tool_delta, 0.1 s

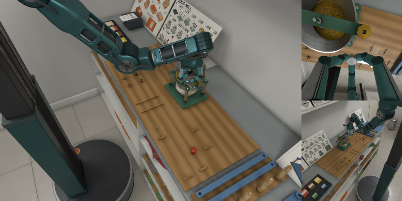R 164 656 687, 0 100 -1, 18 -1 -98, 19, tips 0 -17 151, 15 9 151, -15 9 151. Base. Camera 864, 0 76 65, 100 0 0

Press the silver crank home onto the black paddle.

R525451465500500499485t500516491i479488486m522487486 B500500500
